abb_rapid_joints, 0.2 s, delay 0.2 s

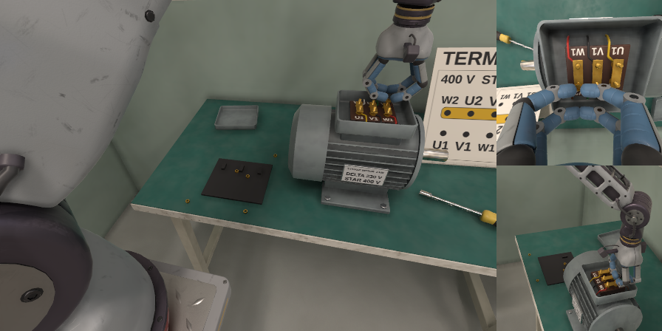R joints 33 44 83 0 54 -123, 804 -355 232, 0 0 -100, 0 100 0, 4, tips 18 -11 131, 18 10 130, -18 7 129, -18 -6 129. Torso joints 455. Base. Camera 225 -214 535, 70 23 -68, 25 -96 -7
MoveAbsJ [33.1,43.8,82.5,-0.1,53.7,-122.9], vmax, fine, tool0;
g_MoveTo 4.4;
Set_thumb [18.4,-10.7,131.0];
Set_index [18.4,9.7,129.9];
Set_middle [-18.4,6.6,129.3];
Set_ring [-18.4,-5.7,129.3];
Set_torso [455.0];
Set_base [0.0,0.0,0.0];

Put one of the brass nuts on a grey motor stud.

MoveAbsJ [33.1,43.9,82.6,-0.1,53.5,-122.9], vmax, fine, tool0;
g_MoveTo 0.0;
Set_thumb [18.4,-7.3,129.2];
Set_index [18.4,4.2,126.6];
Set_middle [-18.4,2.9,127.5];
Set_ring [-18.4,-2.4,127.5];
Set_base [-0.2,0.0,0.0];
